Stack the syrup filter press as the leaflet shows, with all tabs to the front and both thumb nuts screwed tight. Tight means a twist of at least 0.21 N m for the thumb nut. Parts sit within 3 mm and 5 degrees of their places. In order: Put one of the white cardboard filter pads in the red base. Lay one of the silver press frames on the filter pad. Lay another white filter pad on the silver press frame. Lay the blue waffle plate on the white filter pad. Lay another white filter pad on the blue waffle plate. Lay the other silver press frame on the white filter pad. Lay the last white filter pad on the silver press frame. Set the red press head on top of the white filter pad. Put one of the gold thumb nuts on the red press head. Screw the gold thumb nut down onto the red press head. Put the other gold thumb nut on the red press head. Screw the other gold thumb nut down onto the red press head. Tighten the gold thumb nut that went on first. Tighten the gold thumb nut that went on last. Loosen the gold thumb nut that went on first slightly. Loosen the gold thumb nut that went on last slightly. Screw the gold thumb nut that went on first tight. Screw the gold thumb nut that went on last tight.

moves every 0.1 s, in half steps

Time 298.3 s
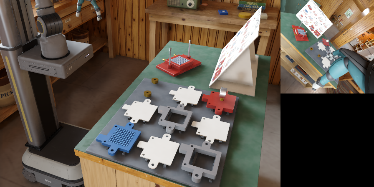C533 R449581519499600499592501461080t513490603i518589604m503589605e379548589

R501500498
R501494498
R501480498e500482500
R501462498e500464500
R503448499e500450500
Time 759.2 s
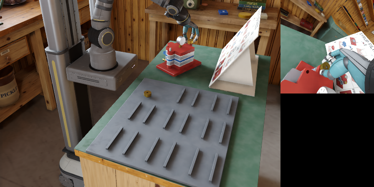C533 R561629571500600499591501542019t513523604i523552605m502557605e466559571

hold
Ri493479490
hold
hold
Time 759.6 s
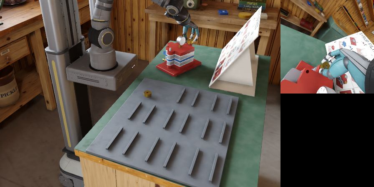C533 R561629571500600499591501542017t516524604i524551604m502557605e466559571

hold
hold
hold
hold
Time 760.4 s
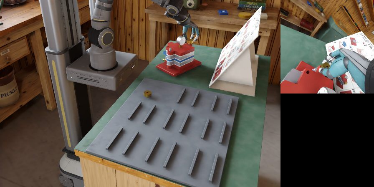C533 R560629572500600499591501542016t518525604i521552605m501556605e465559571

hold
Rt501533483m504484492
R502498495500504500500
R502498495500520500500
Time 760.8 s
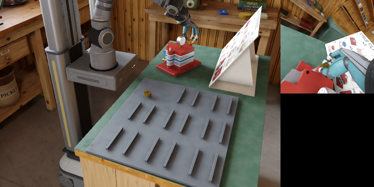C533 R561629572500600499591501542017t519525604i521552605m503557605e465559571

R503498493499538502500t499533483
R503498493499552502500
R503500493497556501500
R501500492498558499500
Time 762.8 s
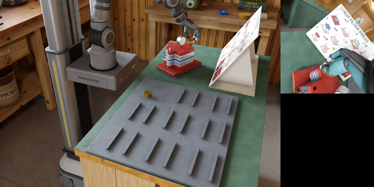C533 R562630572500600499597500475002t520533602i518544603m502553605e461558570

hold
hold
hold
hold
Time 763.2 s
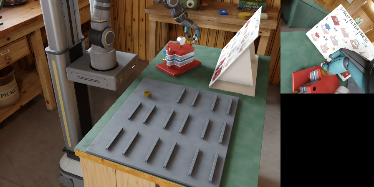C533 R563630572500600499597500475000t523543599i518544603m502551605e461558570

Ri498480489m502484493
Rt496521486
hold
Rt496516489i498480488
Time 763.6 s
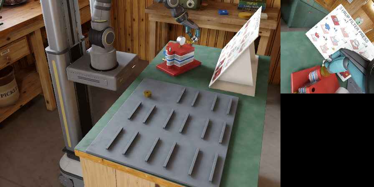C533 R563630572500600499597500475000t523551595i517543603m501548604e461558570

R489498491499506502500
R487498490498524504500t494509494i499480488m503487494
R486496492498542504500t494502500i498481489
R488496493498554504500
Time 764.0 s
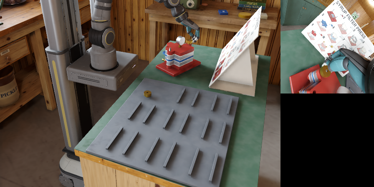C533 R563630571499600500592501461000t524558591i517540603m507546604e462558571

R488496493499558502500t494503499
R488494493499560502500t493504498i498482489m497488494
R488494493499560502500
R488494493497562503500
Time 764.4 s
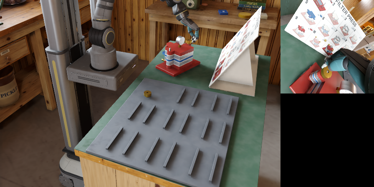C533 R564630571499600501574501433000t524558591i517535601m508545604e465559577

R488494493497556503500t493504497
R489494491497540501500t493504498
R488496493499520502500i499488492
Ri499489493
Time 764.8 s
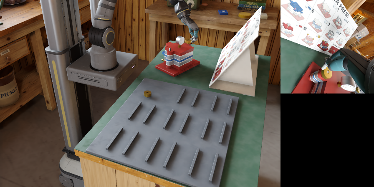C533 R564630571500600501558501418000t524558591i517532600m507544604e469561582

Rt493504497m497489494
hold
Rt493505497
Ri499488492m501487493
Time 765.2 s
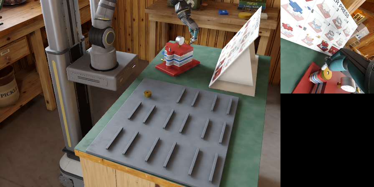C533 R564629571500600501558501418000t524558591i517532600m502545605e469561582

hold
Rt493505497
Ri499489493
Rt493505497
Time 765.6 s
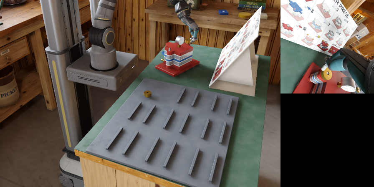C533 R564629571500600501558501418000t525559591i516529598m504543604e469561582

hold
hold
hold
Ri499496497
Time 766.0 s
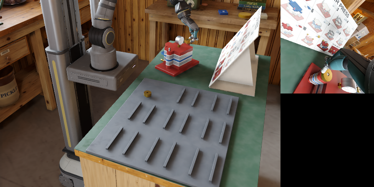C533 R564630571500600501558501418000t527560591i516521593m504540603e469561583

Ri500499500
Rt491505497i500501501
Rt492504498m500491495
hold
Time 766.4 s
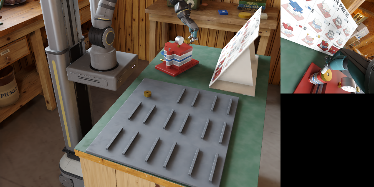C533 R563629571500600501558501418000t526561590i515521593m504540603e469561582

hold
Ri500501501m500491494
R491498492499502502500
R489496491499518502500t491504497
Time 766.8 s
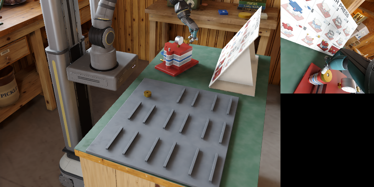C533 R564629571500600501557501418000t526561591i515520593m503539603e469561582

R489496491498536504500t491505497
R489496491498552504500m501492495
R490496493498558504500
R492496494499560502500i500500501m501492495e538532547
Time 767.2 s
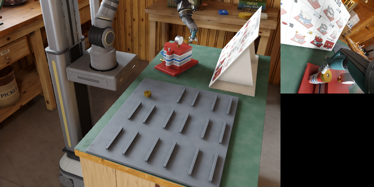C533 R563629570499600501535502406000t526562590i515521594m504538603e474564587

R493498497499560502500
R493498497499560502500
R493498497499556502500t492505497i500497497m500491495
R492498499498542504500t489492507i501506504m500497499
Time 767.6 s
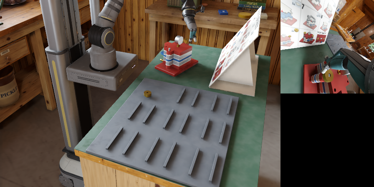C533 R563629569500600501498501400000t526562591i515521594m504537603e481570594

Rt491506497i500497498m500492495
Rt488487509i502512507m500501500
Rt487482510i502515508m499503501
Rt487481510i502517509m499504502
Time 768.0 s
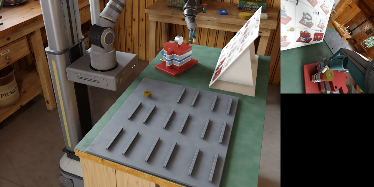C533 R563630570499600501492501400000t526552598i516525597m504538603e483572595

Rt487487506i502514508
Rt487487505i502515507m500504502
hold
hold
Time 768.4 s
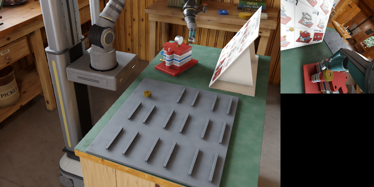C533 R563629569499600501492501400000t524545601i517534602m504540604e483572595

Rt492518489i499490494m500493495
Rt495528481i498484490m501488493
Rt496528480i498484489
Rt495519486
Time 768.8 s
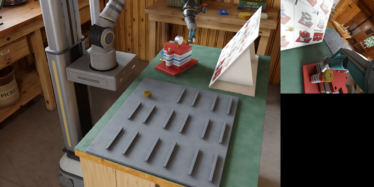C533 R563630569499600501491501400000t527562590i515522595m504537603e483572595

Rt491503499i500497498m501494496
Rt490498503i500503503
Rt488493506i501509507m501498498
Rt487488508i501513508m501502501
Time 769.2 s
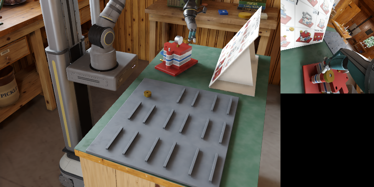C533 R563630569499600501491501400000t526557595i515524596m504534601e483572595

Rt486479510i503519510m500507504
hold
Rm499506503
Rt487488505i502514506
